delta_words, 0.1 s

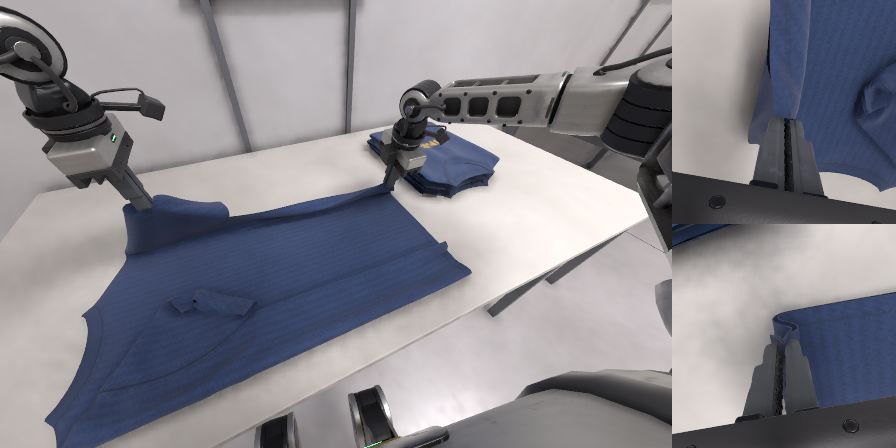R 141 345 494, -8 98 19, 39 21 -90, 5. L -329 244 293, -2 100 4, 40 5 -92, 3. Base. Head -14 46. Camera 404, 0 72 70, 100 0 0

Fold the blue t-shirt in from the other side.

R right 0 tipaway 0 open 1 L right 0 tipaway 0 close 3 B461500500 E500499
